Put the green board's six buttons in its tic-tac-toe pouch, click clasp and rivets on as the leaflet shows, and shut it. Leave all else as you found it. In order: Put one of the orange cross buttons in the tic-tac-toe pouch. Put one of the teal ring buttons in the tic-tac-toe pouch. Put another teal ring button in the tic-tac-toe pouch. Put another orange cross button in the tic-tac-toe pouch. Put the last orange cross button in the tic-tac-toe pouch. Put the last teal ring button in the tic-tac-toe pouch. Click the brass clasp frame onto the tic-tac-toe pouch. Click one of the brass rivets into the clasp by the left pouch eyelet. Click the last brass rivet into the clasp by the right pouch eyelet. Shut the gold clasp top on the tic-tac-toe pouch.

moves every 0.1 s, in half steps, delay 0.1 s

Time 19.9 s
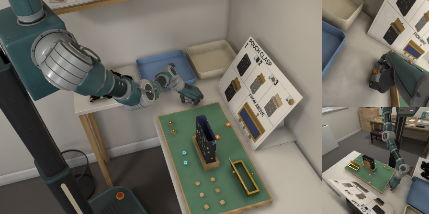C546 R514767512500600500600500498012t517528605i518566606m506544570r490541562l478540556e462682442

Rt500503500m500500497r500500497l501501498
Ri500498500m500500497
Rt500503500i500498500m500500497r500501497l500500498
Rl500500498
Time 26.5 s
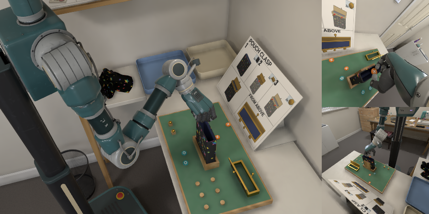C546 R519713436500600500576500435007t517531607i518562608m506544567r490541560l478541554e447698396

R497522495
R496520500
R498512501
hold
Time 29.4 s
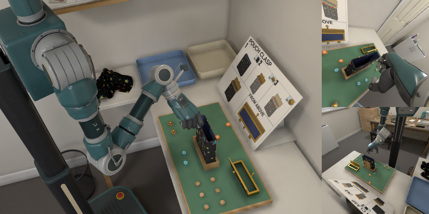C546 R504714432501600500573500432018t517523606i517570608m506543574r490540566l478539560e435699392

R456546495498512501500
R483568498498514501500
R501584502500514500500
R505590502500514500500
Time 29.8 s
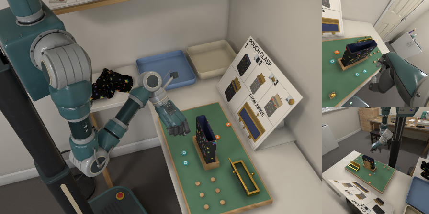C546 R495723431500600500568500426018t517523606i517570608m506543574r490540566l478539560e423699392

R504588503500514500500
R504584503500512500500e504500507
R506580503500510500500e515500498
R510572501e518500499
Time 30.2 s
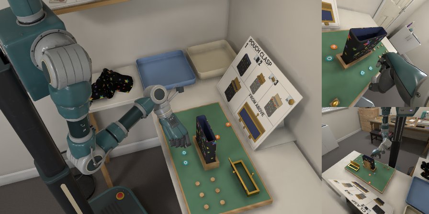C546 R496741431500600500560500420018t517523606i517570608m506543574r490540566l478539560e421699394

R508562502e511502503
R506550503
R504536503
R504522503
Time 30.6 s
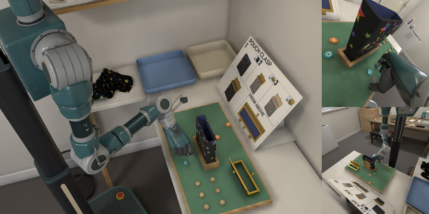C546 R498754432500600499558500419018t517523606i517570608m506543574r490540566l478539560e423699394

R501512502
R500504500
hold
hold
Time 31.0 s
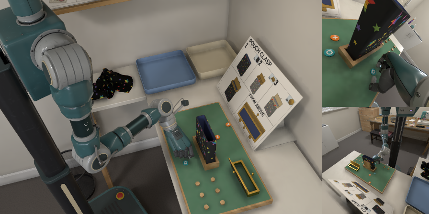C546 R499758432500600500558500419018t517523606i517570608m506543574r490540566l478539560e424699395

R498504501
R501508502
R502510503
R501508502
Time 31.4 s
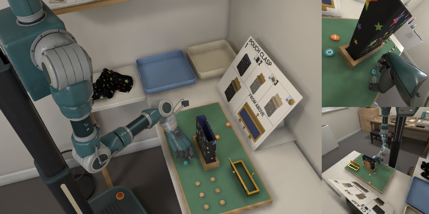C546 R499759432500600500558500419018t517523606i517570608m506543574r490540566l478539560e424699395

R499506503
R498504501
R498504501
hold
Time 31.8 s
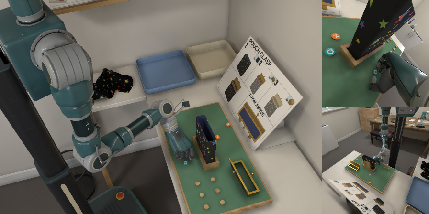C546 R500760432500600500558500419018t517523606i517570608m506543574r490540566l478539560e425699396

hold
Ri500501500
hold
Rt501505500i501496500
hold
Ri500496501
Rt500502500i500496501
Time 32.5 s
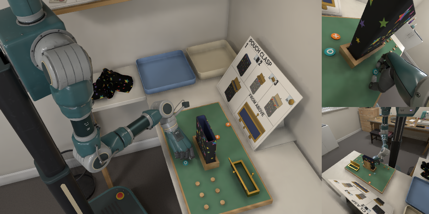C546 R500760432500600500558500419014t517526606i518567607m506543574r490540566l478539560e425699396

Ri500496501
Rt500502500i500495500
Rt500503500i500495500
Rt500501500i500499500
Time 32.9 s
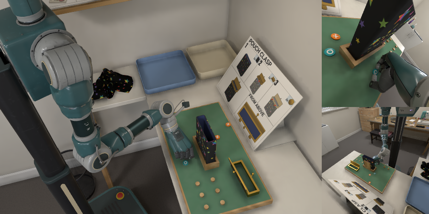C546 R500760432500600500558500419009t517529606i518562608m506543574r490540566l478539560e425699396

Rt500501499i500498499m500500499r500500499l501501499
Rt501503498i501497498m500500497r500500497l501500497
Rl501500497
Rt500503499i500496499m500500497r500500497
Rm500500497r500500497l501500497
Rm500500497
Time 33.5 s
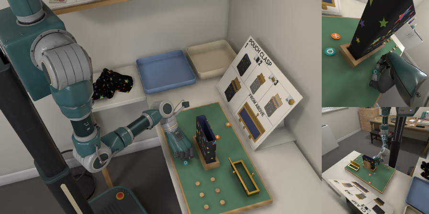C546 R500760432500600500558500419008t518530606i518563607m506543571r490540563l479539557e425699396

Ri501495499m500500497r500500497l500500498
Rt500502499i501496499
Rt500501500i500499500m500500501r500500501
Rt500499500i500501500l500500501
Rt500498500i500502500
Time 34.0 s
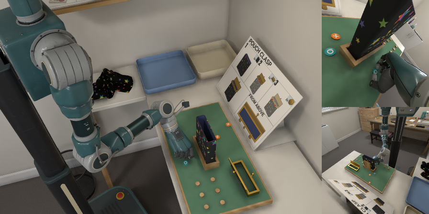C546 R500760432500600500558500419008t518530607i518563608m506543568r490540560l479539554e425699396

Rt500497500i500502500
Ri499503500
Rt499495500i499505500
Ri499506500
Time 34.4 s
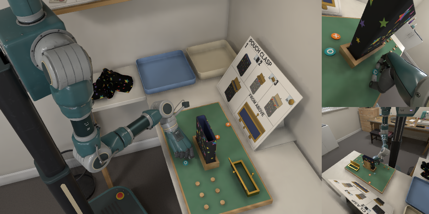C546 R500760432500600500558500419011t518528606i518564607m506543569r490540561l479539555e425699396

Rt499496500
Ri499503501
hold
Ri500501501m500500505r500500505l500500505
Rt500503500i500498500m500500503r500501503l500500503
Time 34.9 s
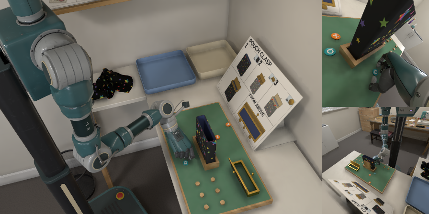C546 R500760432500600500558500419018t517523606i517569607m506543569r490540561l479539555e425699396

R497498499t500504499i500497499m500501499r500501499l500501499
Rm500500497r500500497l501501497
Rt500503500i500497500m500500497r500500497
Rt500499501i499502501m500500504r500499503l500500502
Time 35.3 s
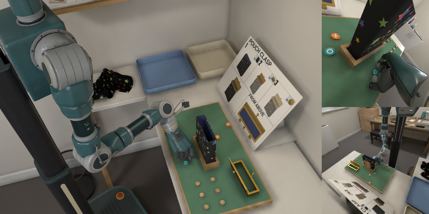C546 R500760432500600500558500419014t517526605i517567606m506544570r490541562l478540556e425699396

Rt500498501m500500505r500500505
R497500499r500501503l500500503
Rr500500501
hold
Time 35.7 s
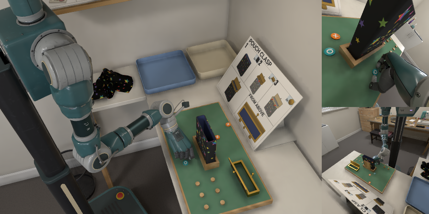C546 R500760432500600500558500419015t517525606i517569607m506543574r490540566l478540558e425699396

Ri500501501l500499501
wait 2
Rt501505500i501496501
hold
Ri500495500
Rt500502500i500495500
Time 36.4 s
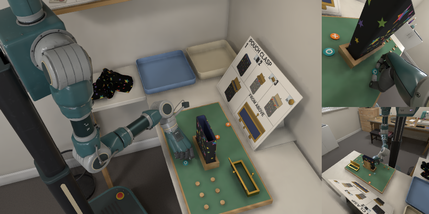C546 R500760432500600500558500419010t518529606i518565608m506543574r490540566l478539560e425699395

Ri500495500
R497500502t500498499i500499499
Rt500501498i500498498m500500498r500501498l501501498
Rm500500497r500500497
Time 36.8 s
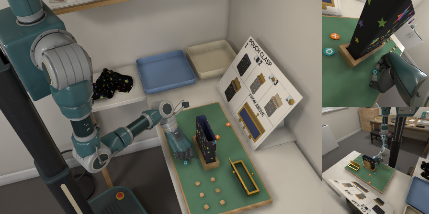C546 R499760432500600500558500419009t517529606i518562607m506543574r490540566l478539560e425699395

Rt500504499i500497499m500500497l501500497
Rm500500497r500500497l500500498
Rm500500497r500500497l500500498
Ri501496499m500500497r500500497l500500498
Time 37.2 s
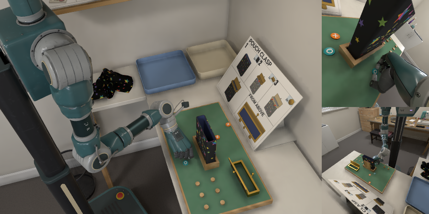C546 R499760432500600500558500419008t517530606i518563607m507544570r491540562l479539556e425699395

Rm500500497r500500497l500501498
hold
Rm500500497r499501498l500501498
R498498501
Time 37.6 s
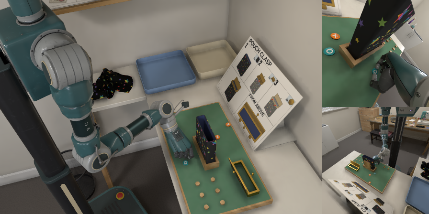C546 R499760432500600500558500419007t517531606i518563608m507544567r491540559l479540554e425699395

R498496501
R498494501m500501499r500502499
R498494501
R498492501
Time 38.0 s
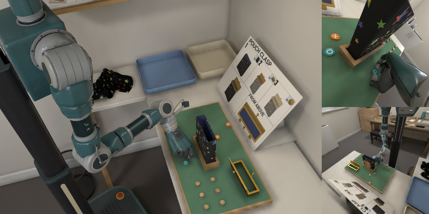C546 R499759432500600500558500419008t517531606i518563608m507544564r490542557l478541553e425699395

R498490501
R498490501
hold
hold
